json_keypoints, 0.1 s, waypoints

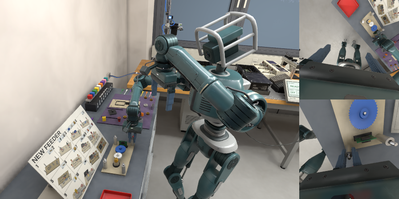R 412 -180 50, 0 0 -100, 84 -54 1, 18. L 403 105 476, 0 0 -100, 0 -100 0, 110. Base. Camera 721 656 824, -39 -79 -48, -91 41 5
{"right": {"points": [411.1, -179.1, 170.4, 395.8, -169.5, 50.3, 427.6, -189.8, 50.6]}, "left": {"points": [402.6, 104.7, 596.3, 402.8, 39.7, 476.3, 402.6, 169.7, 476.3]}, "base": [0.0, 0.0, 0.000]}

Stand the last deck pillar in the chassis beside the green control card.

{"right": {"points": [411.0, -179.3, 166.5, 403.0, -174.2, 46.4, 419.9, -184.9, 46.5]}, "left": {"points": [403.3, 104.7, 595.7, 403.4, 39.7, 475.7, 403.3, 169.7, 475.7]}, "base": [0.3, 0.0, 0.000]}
